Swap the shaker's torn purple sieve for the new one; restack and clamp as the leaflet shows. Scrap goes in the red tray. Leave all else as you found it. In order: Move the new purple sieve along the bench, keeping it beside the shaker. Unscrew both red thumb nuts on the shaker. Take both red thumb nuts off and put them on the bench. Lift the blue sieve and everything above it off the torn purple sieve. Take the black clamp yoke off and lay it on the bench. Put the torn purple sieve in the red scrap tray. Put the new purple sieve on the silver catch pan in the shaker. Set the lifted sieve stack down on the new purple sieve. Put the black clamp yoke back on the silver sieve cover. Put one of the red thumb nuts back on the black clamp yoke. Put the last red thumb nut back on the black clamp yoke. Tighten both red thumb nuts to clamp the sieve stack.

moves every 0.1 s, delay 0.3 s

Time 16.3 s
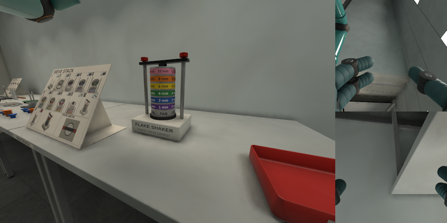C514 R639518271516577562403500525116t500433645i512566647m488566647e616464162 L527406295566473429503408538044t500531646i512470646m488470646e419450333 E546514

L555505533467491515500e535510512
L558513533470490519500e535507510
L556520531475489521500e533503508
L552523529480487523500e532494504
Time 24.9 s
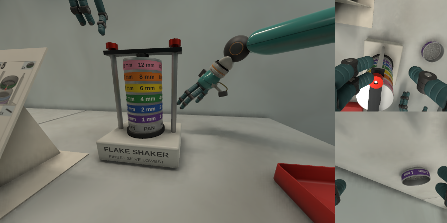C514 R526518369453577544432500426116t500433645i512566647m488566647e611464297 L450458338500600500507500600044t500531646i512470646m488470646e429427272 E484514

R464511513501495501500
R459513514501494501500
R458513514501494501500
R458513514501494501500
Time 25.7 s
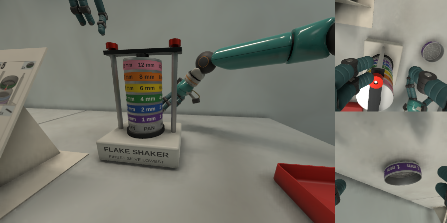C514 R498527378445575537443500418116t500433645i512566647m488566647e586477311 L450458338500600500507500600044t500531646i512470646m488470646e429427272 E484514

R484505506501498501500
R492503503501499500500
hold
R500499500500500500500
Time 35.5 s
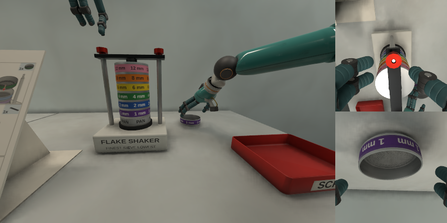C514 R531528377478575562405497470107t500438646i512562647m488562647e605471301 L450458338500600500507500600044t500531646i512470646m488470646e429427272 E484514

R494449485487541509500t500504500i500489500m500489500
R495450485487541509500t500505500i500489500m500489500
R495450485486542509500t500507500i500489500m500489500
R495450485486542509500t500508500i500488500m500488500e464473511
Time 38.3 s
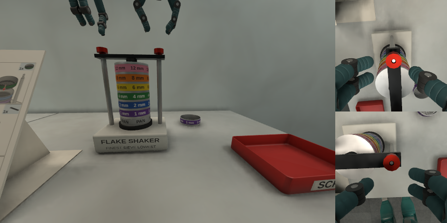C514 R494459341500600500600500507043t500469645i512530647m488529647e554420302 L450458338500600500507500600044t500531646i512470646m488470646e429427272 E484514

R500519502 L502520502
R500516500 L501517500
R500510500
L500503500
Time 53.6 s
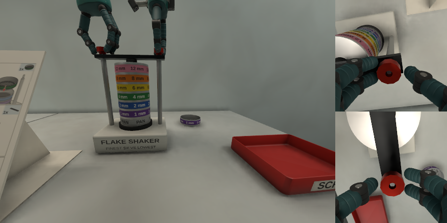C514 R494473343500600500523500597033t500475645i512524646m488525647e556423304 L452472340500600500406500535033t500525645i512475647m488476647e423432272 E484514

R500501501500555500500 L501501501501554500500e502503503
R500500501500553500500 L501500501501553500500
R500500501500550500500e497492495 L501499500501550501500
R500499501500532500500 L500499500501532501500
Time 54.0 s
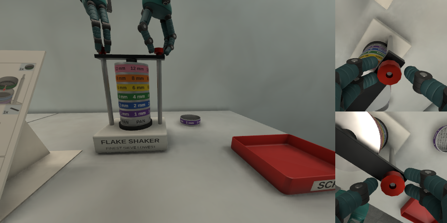C514 R494473343500600500580500560033t500475645i512524646m488525647e556422303 L452473340500600500451500587033t500525645i512475647m488476647e423433273 E484514

L500500500500512500500
R500502500500502500500 L500502500500502500500
hold
hold
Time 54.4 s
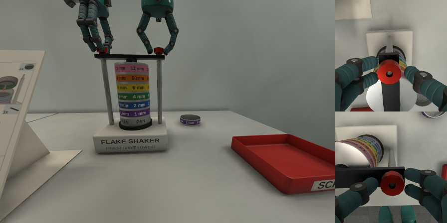C514 R494473344500600500600500507033t500475645i512524646m488525647e555419301 L452472340500600500506500600033t500525645i512475647m488476647e424433273 E484514

R500499500500499500500t500504500i500496500m500496500 L500499500500499500500t500496500i500505500m500505500
R500500500500498500500t500505500m500495500 Lt500495500i500506500m500506500
R500500500500498500500t500505500i500495500 L500500500500498500500t500495500i500506500
R500500500500498500500t500505500i500495500m500495500 Lt500495500i500506500m500501500
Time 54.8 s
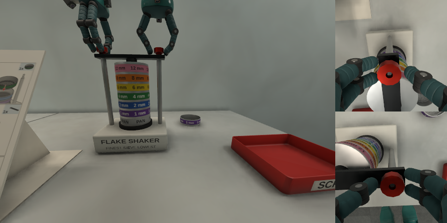C514 R494473344500600500600500507032t500475645i512524646m488524646e555419301 L452472340500600500506500600031t500525645i512476647m488477647e424434273 E484514

Rt500499500i500495500m500495500 L500500500500498500500t500495500i500501499
R500500500500497500500t500504499i500498499m500497499 L500500500500497500500t500494498i500506498m500507498
R500500500500488500500t500512496i500493497m500493497 L500500500500488500500t500488495i500511496m500513496
R500500499500476500500t500519492i500488495m500488495 L499500500499477500500t500487495i500512496
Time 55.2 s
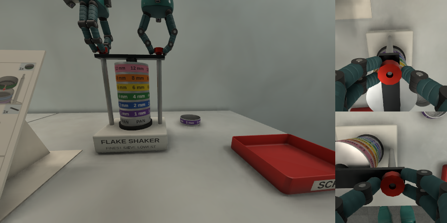C514 R494473344500600500600500509024t500479646i512520647m488520647e555419301 L452472340500600500504500600023t500520646i512481647m488479647e424434273 E484514

R500500499500463500500t500520492i500487495m500486495 L499500500499463499500t500487495i500512496m500513496
R501499500500453500500t500519492i500486495m500485495e502505503 L499500500499452499500t500487495e500496498
R501499500500448500500 L499500500499447499500
R501499500500447500500 L499500500499447500500t500486495i500513496
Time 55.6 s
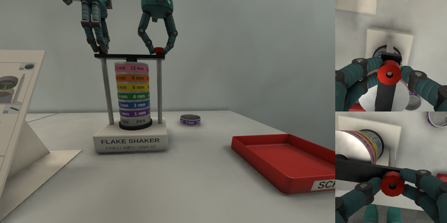C514 R494473343500600500591500541020t500481645i512519646m488519646e556421303 L452472340500600500471500596020t500519645i512482647m488481647e424434273 E484514

R501499500500446500500e503506504 L499500500499447500500t500484493i500514495m500515495e501495498
R501499500500446500500 L499500500499447499500t500482492i500516494m500516494
R501499501500446500500 L500500500499446499500m500517494
R501499501500447501500e502505503 L500500500499447499500e501495498
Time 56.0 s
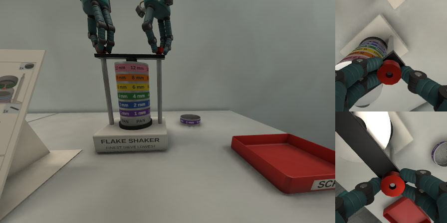C514 R494473343500600500535500594020t500481645i512518646m488518646e556424304 L452472339500600500412500548020t500518645i512482647m488481647e423432272 E484514

R501499501500447501500 L500500500499447499500i500517494
R501499501500447500500 L500500500499446499500
R501499501500447500500e500505503 L500500500499446499500e502494499
R501499501500447500500 L500500500499447499500
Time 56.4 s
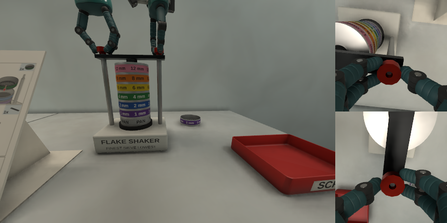C514 R494473343500600500457500590020t500481645i512518646m488518646e558427306 L452473339500600500404500470020t500518645i512482647m488481647e423430272 E484514

R501498501500447500500 L500500501499447499500
R501499502500447500500e499505502 L500500501499447499500e503494499
R500499502500446500500 L500500501499446499500
R500498502500447500500 L500500500499447499500
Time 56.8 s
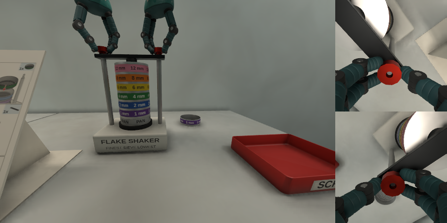C514 R495473344500600500410500543020t500481645i512519646m488519646e558429307 L452472339500600500445500416020t500519645i512482647m488482647e423428271 E484514

R500498502500447500500e499504502 L500500501499447499500e504494498
R500498501501447500500 L500500501499447499500
R500498501501446500500 L500500501499446499500
R500498501500446500500e499503501 L500500501499446499500t500481492i500514494m500515494
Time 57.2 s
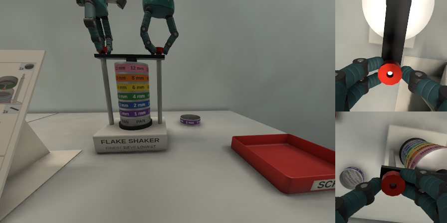C514 R495473344500600499410500456020t500482645i512519646m488519646e557432308 L452472339500600500531500405020t500519645i512483647m488482647e425425270 E484514

R500498501500447500500 L500500501499447499500
R500498501500447500500 L501500501499447499500e506494499
R500498501500446500500 L500500501499446499500
R500498501501446500500e499503501 L500500501499446499500
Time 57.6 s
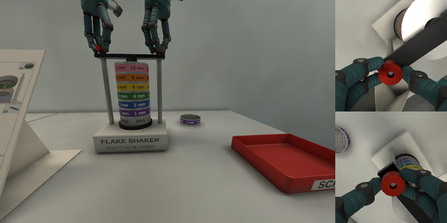C514 R495473344500600500459500409020t500482645i512519646m488519647e557434309 L452472339500600501585500447020t500520645i512483647m488483646e426424269 E484514

R500498501501446500500 L500500501499446499500
R500498500500450500500e499501500 L500500502499450499500e508495499
R501498501500469500500 L500500501499469499500
R501498501500489500500 L501500501500489500500
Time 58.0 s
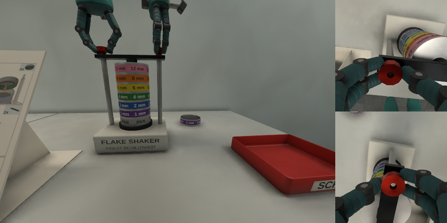C514 R494473344500600500536500407020t500482645i512519646m488519647e556436310 L452473339500600500597500524020t500520645i512483646m488483646e428422269 E484514

hold
hold
Rt500513495i500489497m500488496 Lt500485494i500511496m500511496
R501498501501503500500t500505499i500496499m500496499 L501500501500504500500t500495498i500504499m500504499
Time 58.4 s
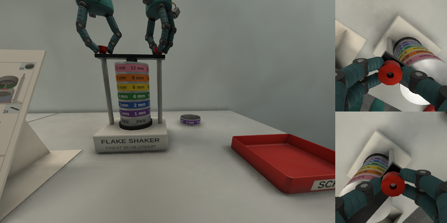C514 R494472344500600499569499427020t500482645i512518646m488519647e556436310 L452472339500600500581500559020t500519645i512483646m488482646e430421268 E484514

R501498501501513500500t500499500i500501500m500501500 L501500501500513500500t500501500i500499500m500499500
R502499501500524500500t500498500i500502500m500502500 L501500501501524500500t500502500i500498500m500498500
R501499501500538500500t500497499i500503499m500503499 L500500500501538500500t500503500i500498500m500497500
R500500500500548500500t500497500i500504500m500503500e501494498 L500500500501549501500t500504500i500497500m500497500e495504501
R500501500500552500500t500497500i500503500m500502500 L500500499501552501500m500497500
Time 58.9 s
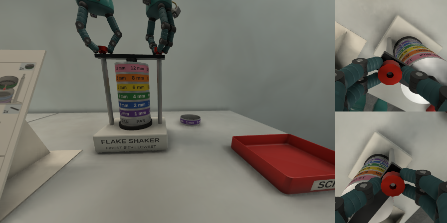C514 R494472344500600500559500419024t500480646i512520647m488521647e556436310 L452472339500600500588500548023t500521645i512481647m488480647e430421269 E484514

R501500500500554500500 L500500499501553501500i500497500
R501501500500554500500i500501500e502495498 L499501499501554501500e496504502
R500500500500553500500t500499500i500501500 L499500499501554501500
R501500499500554500500t500499500 L500500499501554501500t500501500i500499500
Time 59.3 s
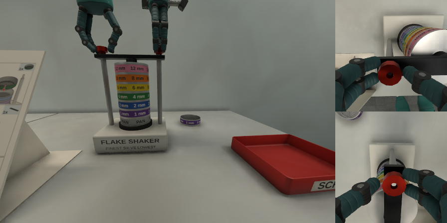C514 R495472344500600500503500400029t500477645i512523646m488524647e557435309 L452472339500600500599500490029t500524645i512478647m488477647e428423269 E484514

R501500499500554500500e501494498 L500500499501553501500e497504502
R500500499500553500500t500499500 L499500500501553500500
R500500499500554500500 L499500500501554501500
R500500499500554500500e501494497 L499500500501554501500e498505502
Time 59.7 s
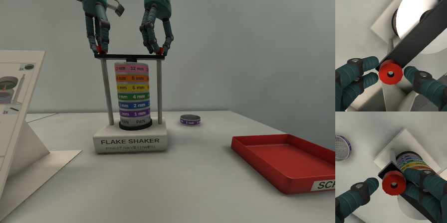C514 R495473344500600500424500436032t500475645i512524646m488524647e557432308 L452473339500600500554500416032t500525645i512476647m488476647e425425270 E484514

R500500499500554500500i500501500 L500500500501554501500
R500500499500554501500 L499499500501553501500
R499500499500553501500e501493497 L499500500501553501500e499504502
R499501499499554500500 L499500501501554501500
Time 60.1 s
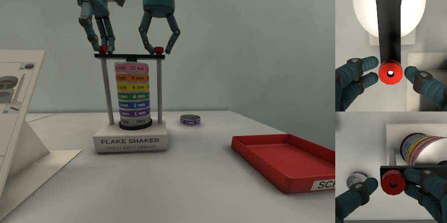C514 R495472344501600500401501510032t500475645i512524646m488524647e557430307 L452472339500600500476500403033t500526645i512476647m488476647e424427271 E484514

R499500499500554500500 L500500500501554501500
R500500499500554500500e499492496 L500501500500554501500e501503502
R500500500500553500500 L500500501501553501500
R499499500500554500500 L500499501501554500500
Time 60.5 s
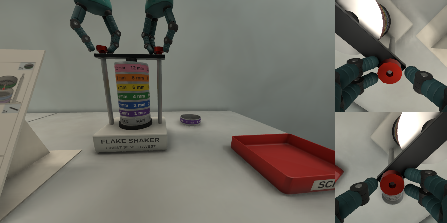C514 R495472344500600500438500578033t500474645i512525646m488524647e557427306 L452472339500600500414500449033t500526645i512476647m488476647e423430272 E484514

R499501500500554500500e498493496 L500501501501553500500
R498500500500553500500 L500500501501553501500
R499500500500553500500 L501500500501554501500e502501501
R500500500500554500500 L501500500501554501500
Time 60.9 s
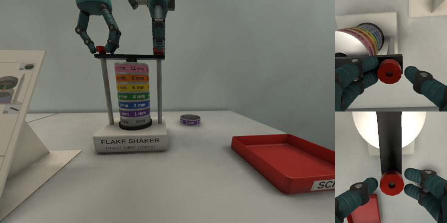C514 R494473344500600500513500599033t500474645i512525646m488524647e557424305 L452472339500600500403500526033t500526645i512476647m488476647e423432272 E484514

R500500500500554500500e498492495 L501499501502554501500
R499501501500554500500 L501501501501554501500
R499500501500550500500 L501501500501550500500
R500500501500532500500 L500500500501531500500
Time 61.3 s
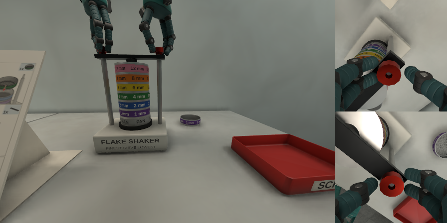C514 R494473343500600500580500560033t500474645i512525646m488524647e556421303 L452472340500600500451500587033t500526645i512476647m488476647e424433273 E484514

R500500500 L499499500500511500500
L500499500500502500500
L501500500
hold
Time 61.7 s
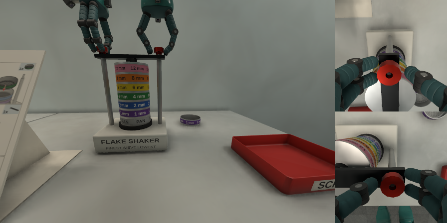C514 R494473344500600500600500508033t500474645i512525646m488524647e555420302 L452472340500600500505500600033t500526645i512476647m488476647e423434273 E484514

Rt500504500i500496500m500495499 Lt500496500i500505500m500505500
Rt500505500m500494499 Li500506500m500506500
R500500500500499500500t500505500i500496500m500494500 L500500500500499500500t500495500i500506500m500506500
R500500500500498500500t500505500i500496500m500495500 L500500500500498500500t500496500i500506499m500501499
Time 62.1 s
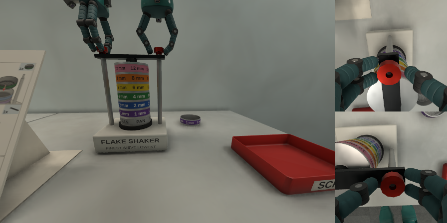C514 R494473344500600500600500507031t500475645i512524646m488524647e555420302 L453472340500600500507500600031t500525645i512477647m488477647e424435274 E484514

Rt500501500i500496500m500501500 L500500500500498500500t500496500i500501499m500500499
R500500500500499500500t500501499i500499500m500498499 L500500501500498500500t500497499i500504499m500505499
R500500500500497500500t500508497i500495498m500493497 L500500501500497500500t500491496i500509497m500510497
R500500500500487500500t500515494i500490496m500487496e501498498 L500500500500488500500t500488495i500513496m500514496e501496499
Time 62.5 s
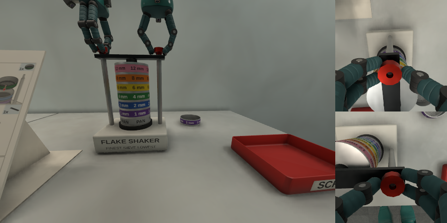C514 R494473344500600500600500509024t500479646i512520647m488520647e555420302 L452472340500600500505500600023t500521646i512481647m488479647e423434274 E484514

R500500500500476500500m500489497 L499500500499477500500t500487495
R500499500500463500500t500513495i500491497 L499499500499463500500t500487495i500513496m500514496
R501499500500453500500t500513495 L499500500499452500500t500485494i500513495m500514495
R501499500500448501500t500514495m500489496e504506504 L499499500499447499500e500495498
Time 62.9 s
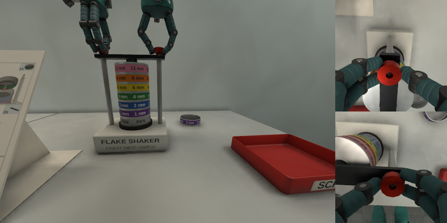C514 R494473344500600500596500527021t500481645i512519646m488519646e555420302 L452472340500600500486500599020t500519645i512482647m488481647e424434273 E484514

R501499500500446501500t500515494i500490497m500488496 L499499500499447499500t500483493i500515494m500515494
R501499500500447500500t500516494i500489497m500487496 L499499500499447500500
R501499500500447500500t500518493i500488496m500486495e502506503 L499499500499446500500e500495498
R501499500500446500500 L499499500499446499500
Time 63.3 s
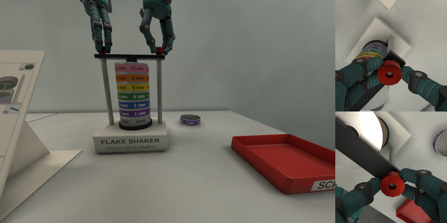C514 R494473343500600500561500579021t500480645i512519646m488519646e556422303 L452472340500600500429500571020t500519645i512482647m488482647e424433273 E484514

R501499501500446500500i500487495 L499499500499447499500
R501499501500446500500e501505503 L499499500499446499500e501494497
R501498501500447500500 L500499500499446500500
R501498501500447500500 L500499500499447500500
